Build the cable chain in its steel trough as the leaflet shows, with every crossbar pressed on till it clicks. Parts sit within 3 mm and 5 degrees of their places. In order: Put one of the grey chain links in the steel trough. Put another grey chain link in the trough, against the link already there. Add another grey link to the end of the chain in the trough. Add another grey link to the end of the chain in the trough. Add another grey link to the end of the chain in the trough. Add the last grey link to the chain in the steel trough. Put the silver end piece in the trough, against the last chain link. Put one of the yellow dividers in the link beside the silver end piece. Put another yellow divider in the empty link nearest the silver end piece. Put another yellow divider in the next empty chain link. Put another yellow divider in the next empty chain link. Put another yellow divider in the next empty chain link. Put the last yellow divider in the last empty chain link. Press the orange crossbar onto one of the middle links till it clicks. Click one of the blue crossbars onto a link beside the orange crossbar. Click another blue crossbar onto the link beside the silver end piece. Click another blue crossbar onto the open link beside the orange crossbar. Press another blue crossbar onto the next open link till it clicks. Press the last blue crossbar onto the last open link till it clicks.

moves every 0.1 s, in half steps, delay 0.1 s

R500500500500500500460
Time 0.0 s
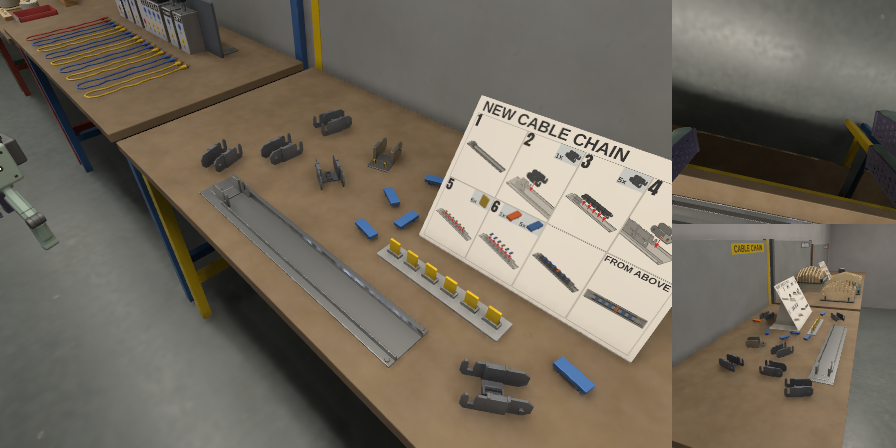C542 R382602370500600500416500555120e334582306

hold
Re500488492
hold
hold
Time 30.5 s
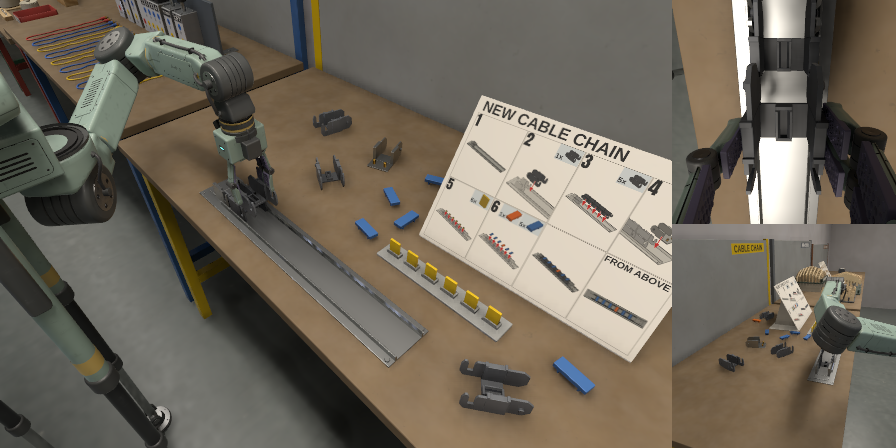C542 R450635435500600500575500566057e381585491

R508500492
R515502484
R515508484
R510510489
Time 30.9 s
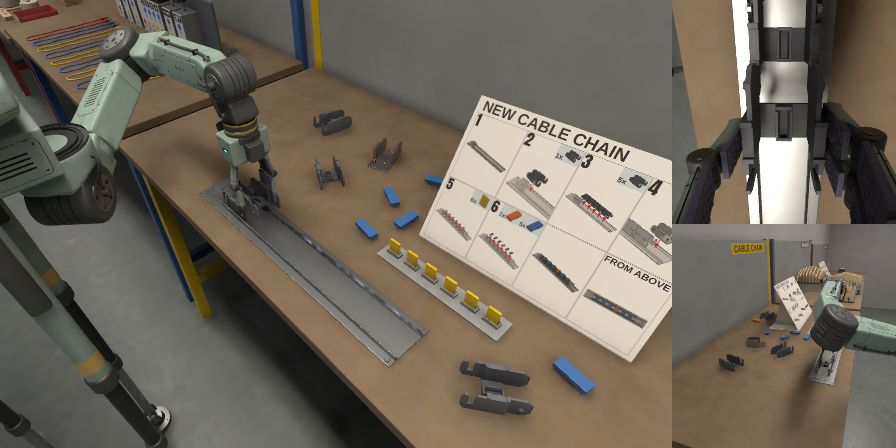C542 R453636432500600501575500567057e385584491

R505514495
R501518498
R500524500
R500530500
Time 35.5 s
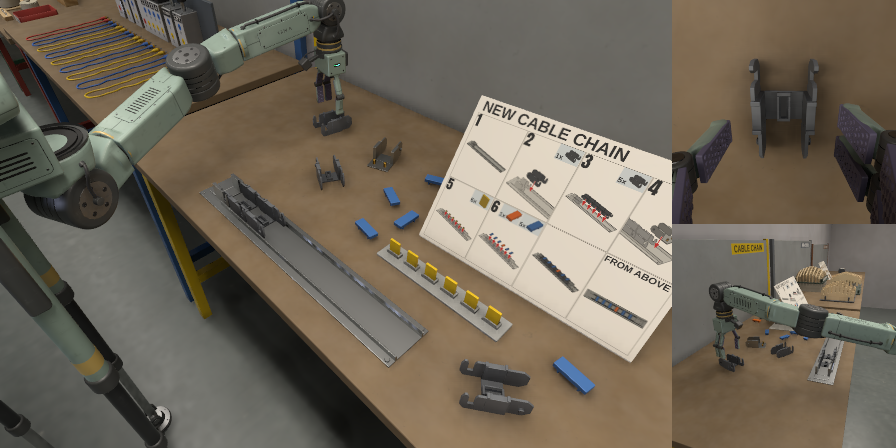C542 R491637534500600499453501588080e419591483

R502528500
R502538500
R502540500
R500534500
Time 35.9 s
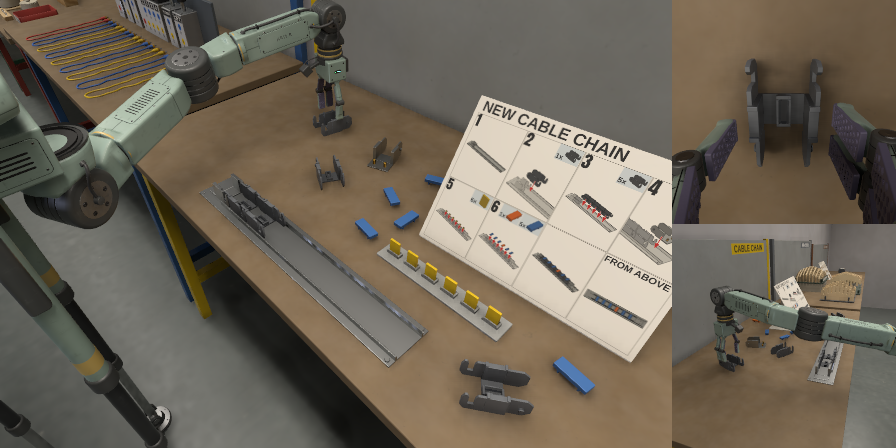C542 R492644534500600500453500588072e417595485

R500524500502500500460
R500514500502500500460
R500504498500500500460
R500500498500500500460
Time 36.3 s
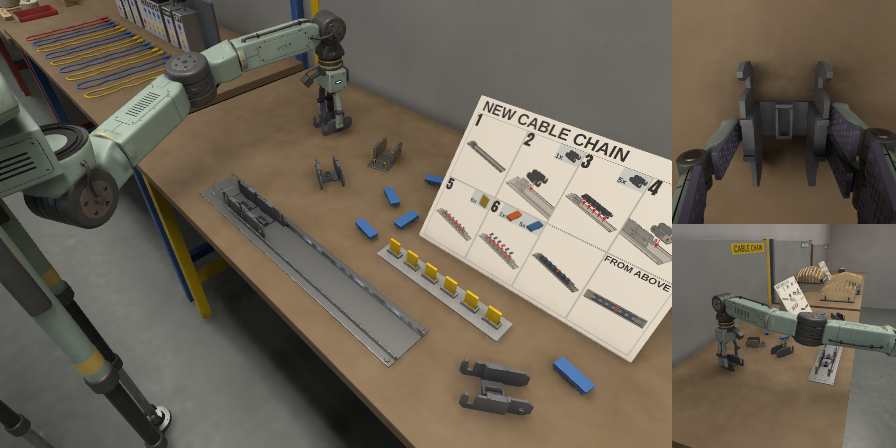C542 R492648534500600501453499588058e415597486

R500498500500500500490
R500498500500500500490
R500496500500500500490
R500482500
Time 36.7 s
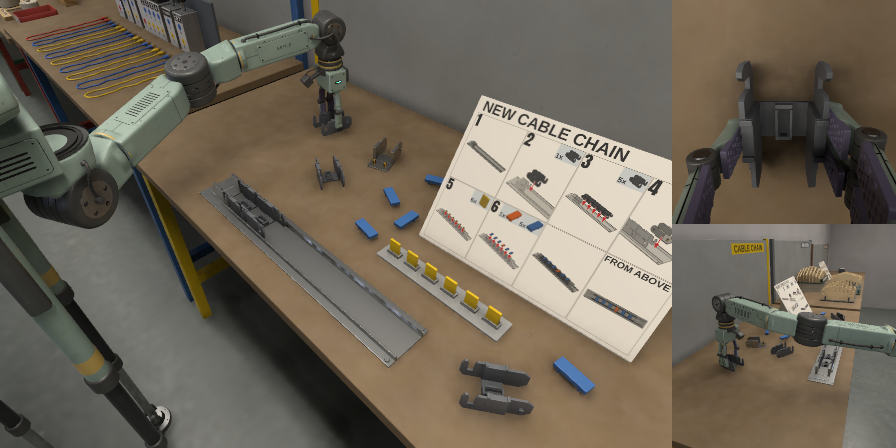C542 R492648534500600501453499588057e415597486

R500462500e510476491
R500444498
R495436497500498500500
R482446484500486500500
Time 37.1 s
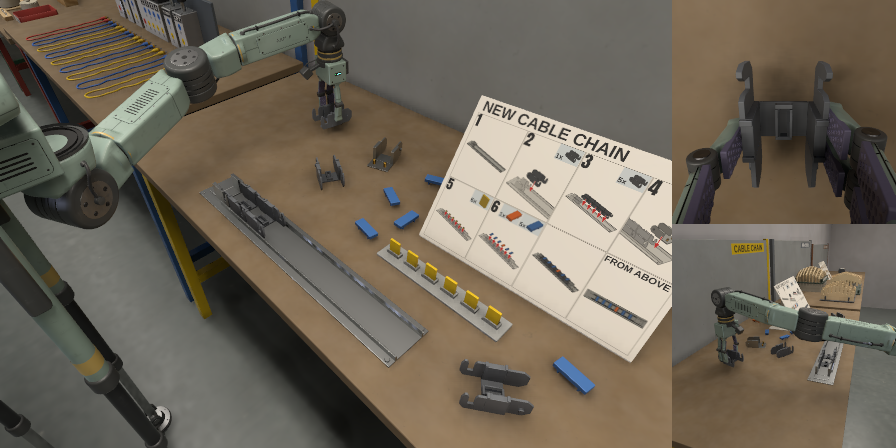C542 R492639534500600501453499588057e417591484

R466462469500472500500
R444480454498458500500e408470527
R430490441498446500500e393470524
R419498431498438500500e385474518
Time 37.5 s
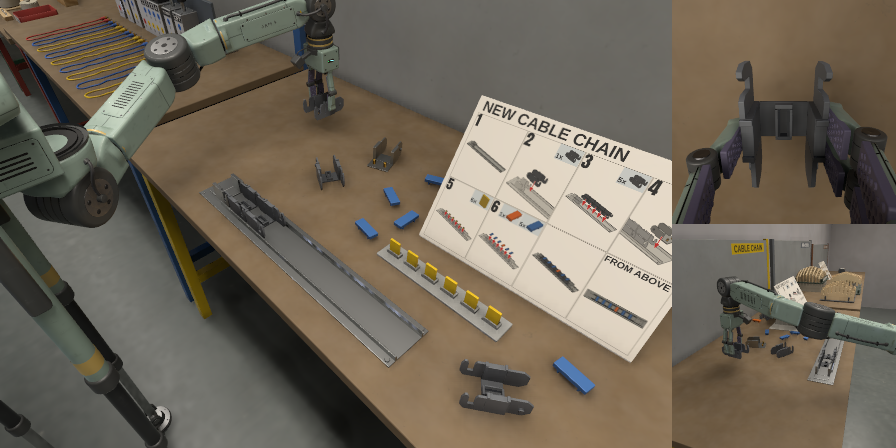C542 R482632526500600502432499574057e398584489

R418500427496436499500e391476508
R417500428496436501500e399472498
R418500427496436501500e406486496
R418500427496436501500e408500496
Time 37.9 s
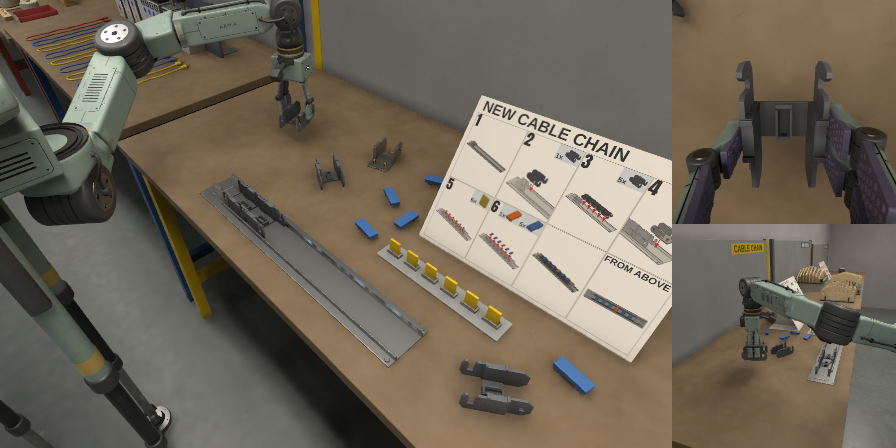C542 R464631510500600502406499534057e374579489

R419502431496436501500e413500490
R419502429498436500500e415508488
R418500427498436500500e415504481
R419498429498436500500e420494474
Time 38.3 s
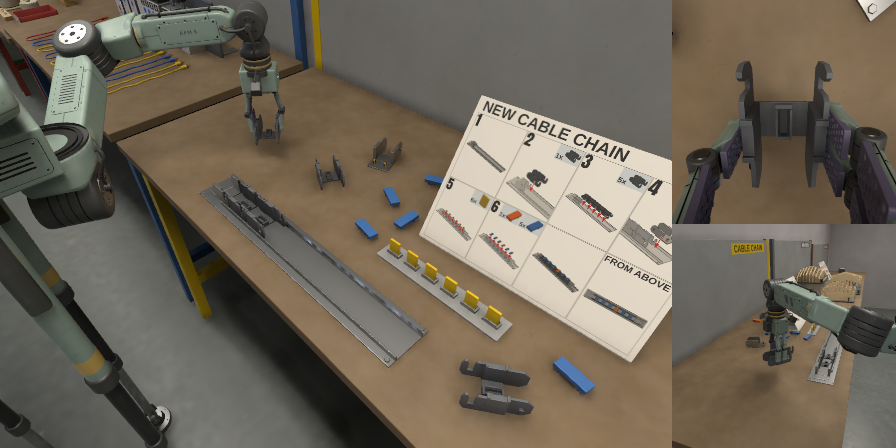C542 R447632494500600502401500486057e355580486

R421500429496436501500e422506476
R429500437496444501500e433510477
R440502449498454500500e442498473
R458500463498466500500e457488474
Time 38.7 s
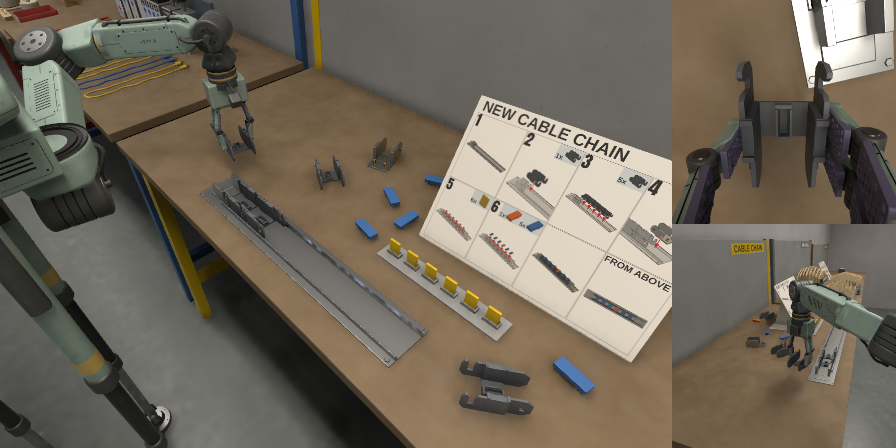C542 R431632480500600501417500445057e339580480

R473500476498478500500
R487500487498488500500
hold
R500500500
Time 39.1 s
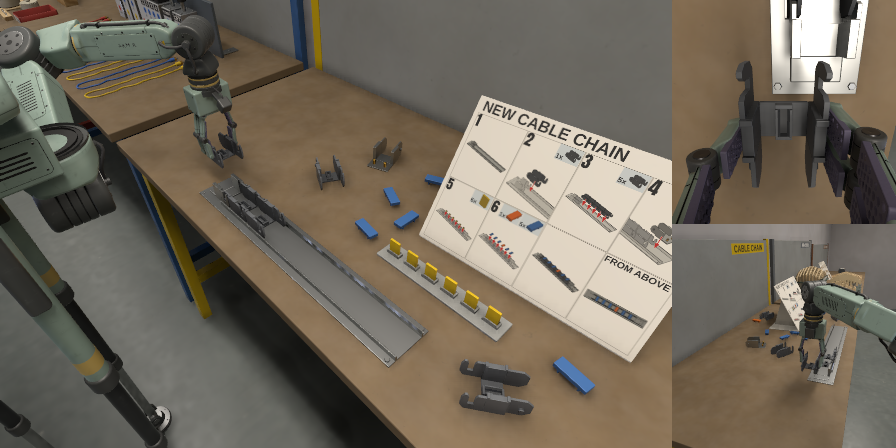C542 R426632476500600500425500434057e336578477

hold
hold
B500497500
B499492500
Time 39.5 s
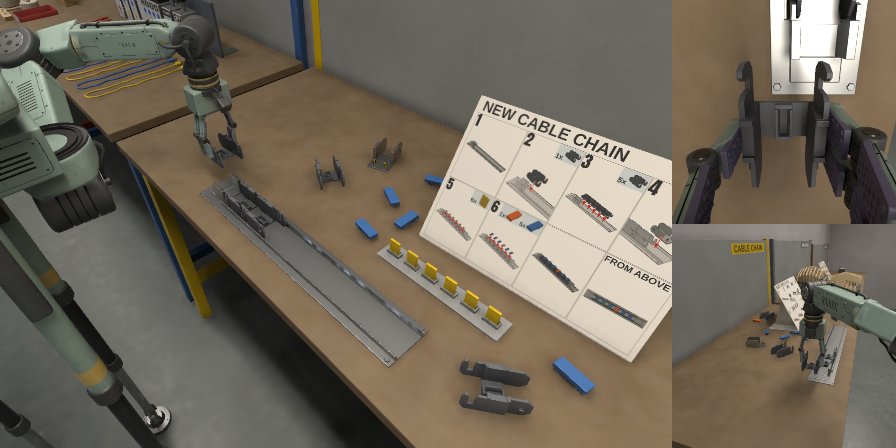C542 R426632475500600500425499434057e336578477

B498486500
B497481500
B497476500
B497472500
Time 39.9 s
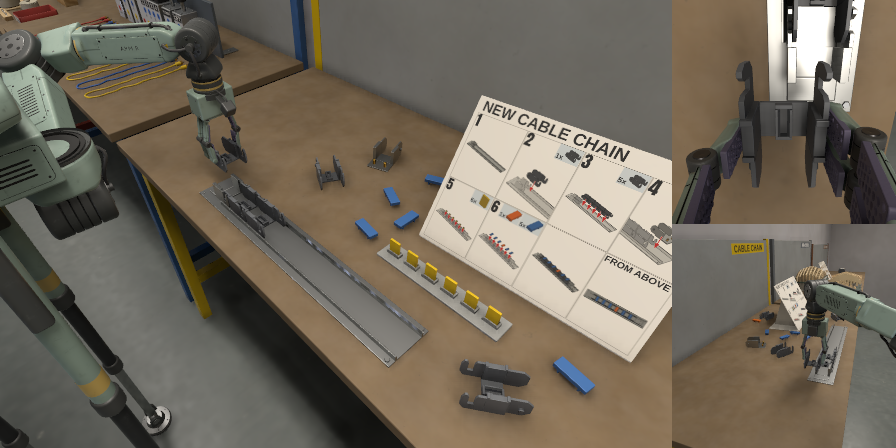C542 R430632469500600500425500434057e341578471

B496469500
B496466500
B495462500
B495460500
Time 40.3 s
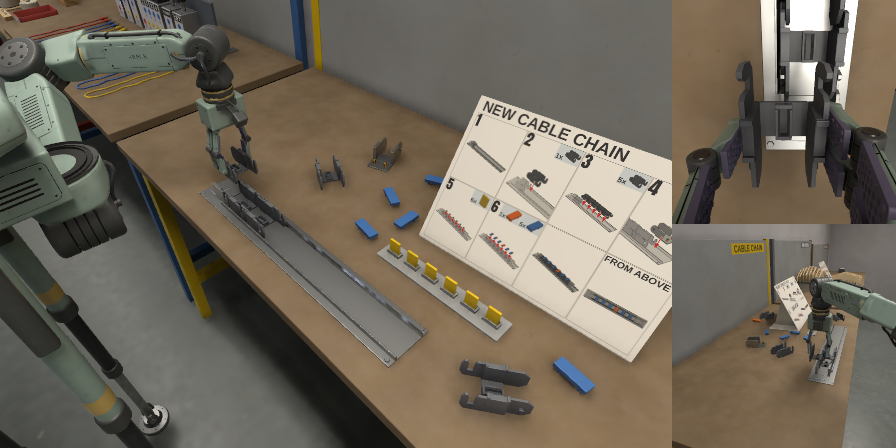C542 R439632456500600500425499434057e349578458

B495459500
B495458500
B494458500
B495459500
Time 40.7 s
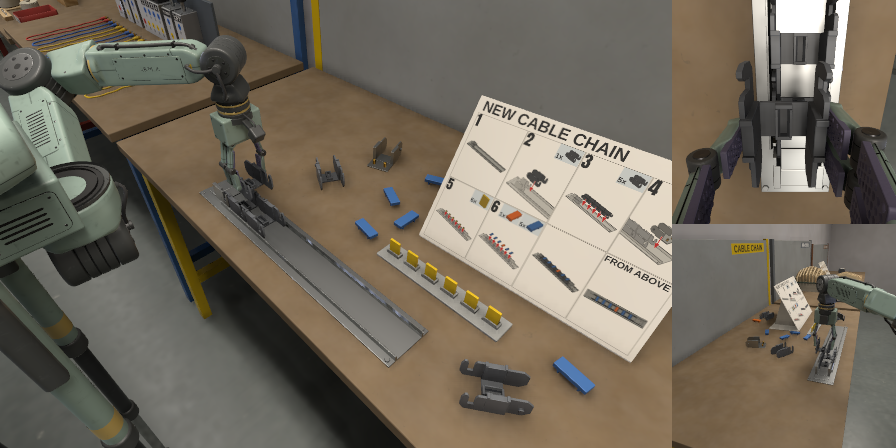C542 R450632441499600500425499434057e360578443

B495461500
B495465500
B496467500
B497470500
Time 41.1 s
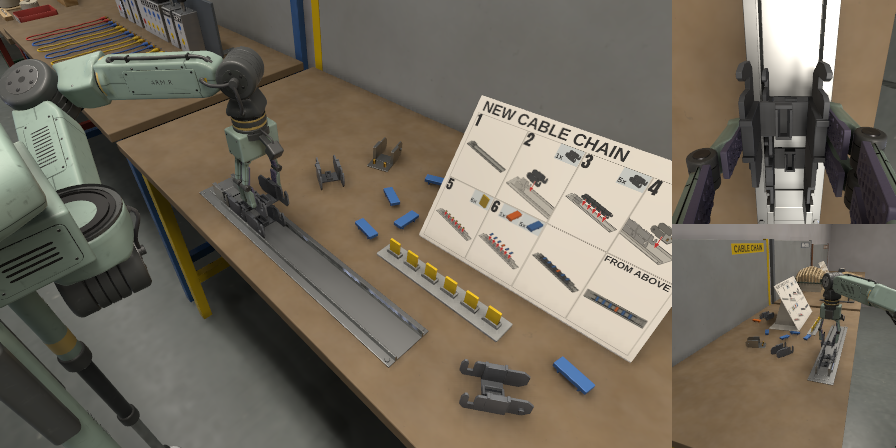C542 R459632427499600500425500434057e369578429

B497475500
B497480500
B498485500
B499490500
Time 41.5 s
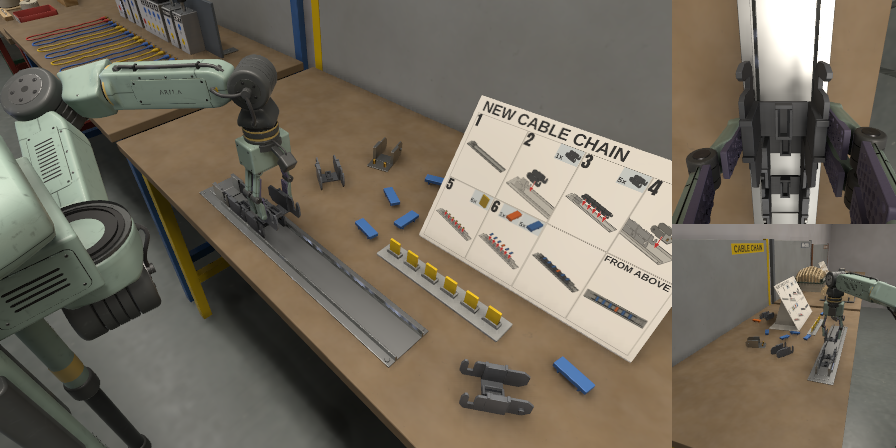C542 R464632420499600500425500434057e374578422

hold
hold
hold
hold
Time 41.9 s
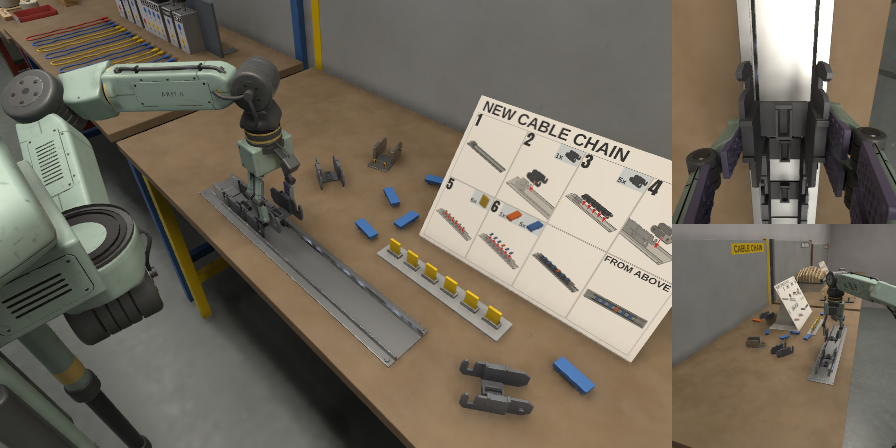C542 R465632419500600500425499434057e375578421

hold
R500512498
R498524499
R501524496
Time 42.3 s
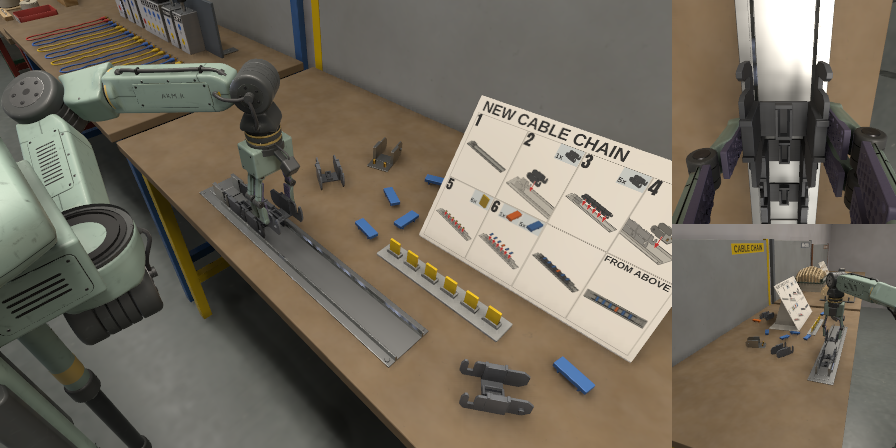C542 R464634419499600500425499434057e375579421

R503520495
R503518495
R500518498
R500524500
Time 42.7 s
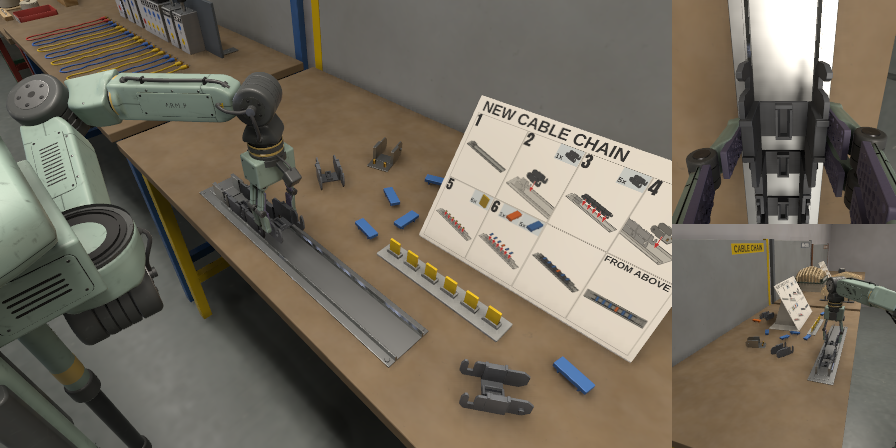C542 R465639418499600500425499434057e375581422

R500530502
R500532500
R500530500
R502524500
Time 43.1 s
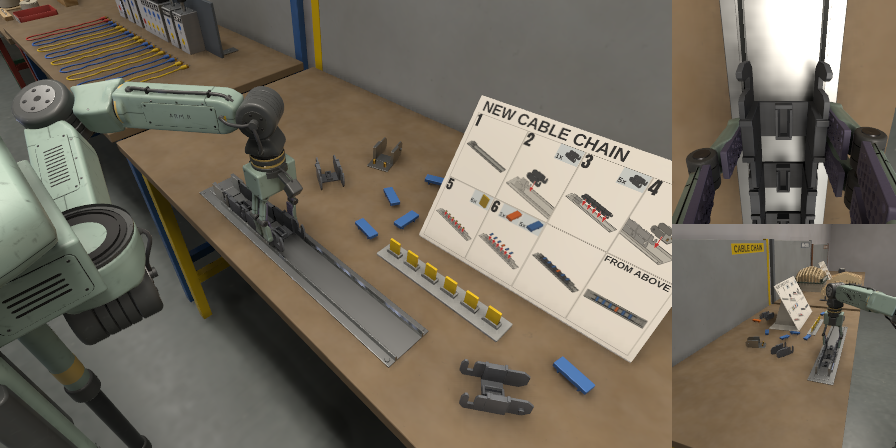C542 R465646418499600500425499433057e375584423

R502516500
R500508498
hold
hold
R500506498500500500513
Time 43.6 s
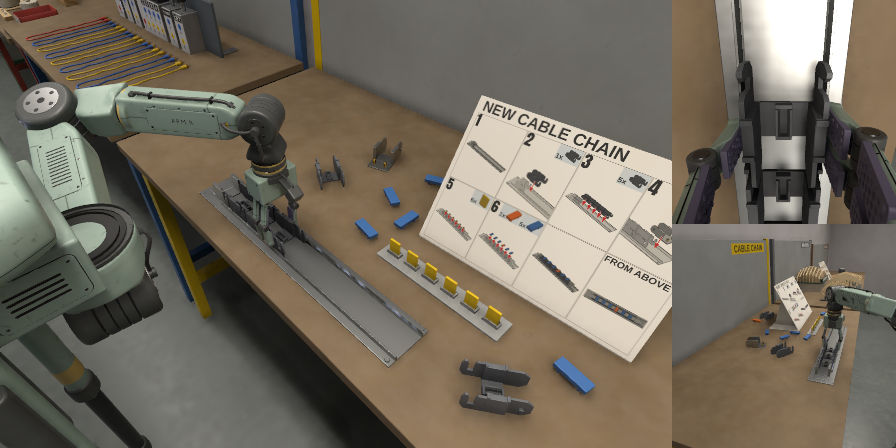C542 R465647418499600500425499433057e375585424

hold
hold
hold
hold
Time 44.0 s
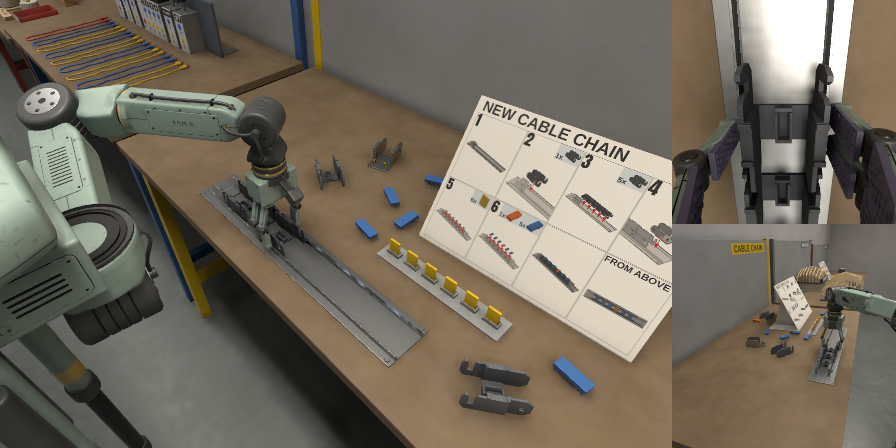C542 R465648418499600500425499433070e375585424

hold
R500492500
R500478500e501484494
R503464505500502500500
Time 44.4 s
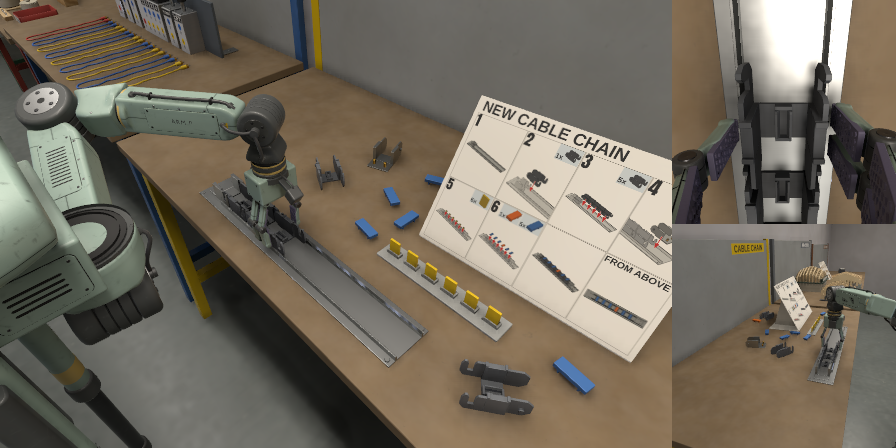C542 R465646418499600500425499433070e375584423

R507456511500504500500
R513462530500508500500
R526472557500516500500
R535484578500522500510
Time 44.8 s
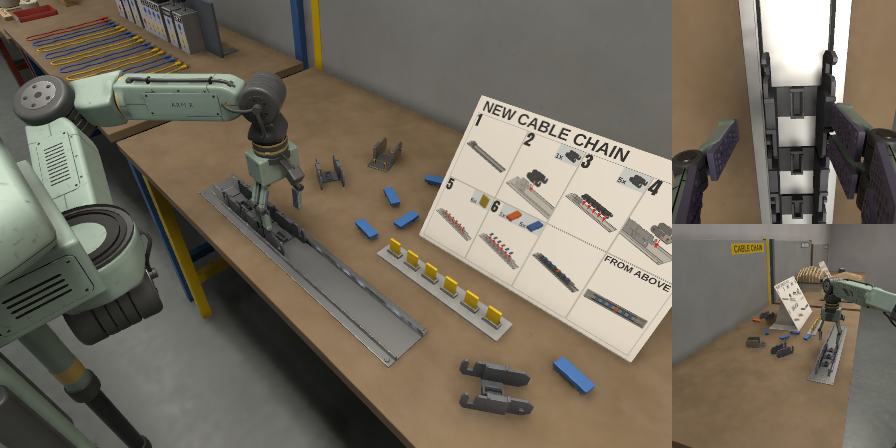C542 R468637425500600500421500439070e378582424

R540494589500524500500e543512525
R543500592500524500500e549512525
R544502594502526500500e554514526
R544502596502526500500e555514524
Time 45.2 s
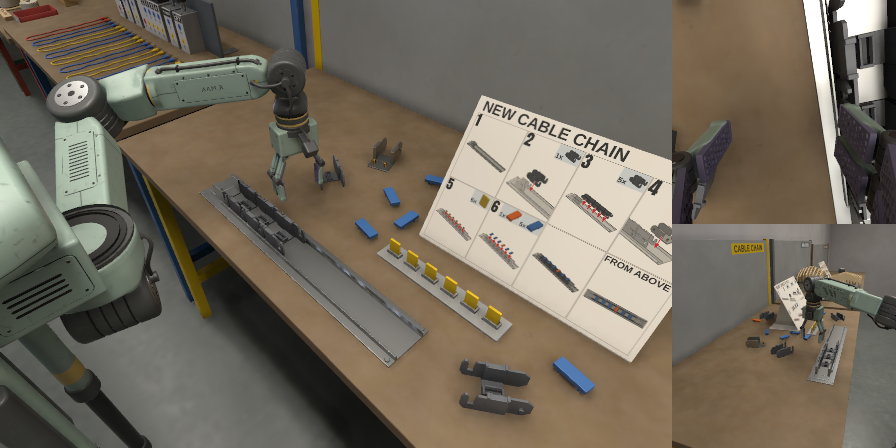C542 R477637445499600499411499455080e389586430

R544502596502526500500
R543502591504526499500
R539502583504524499500
R532502571502518500500
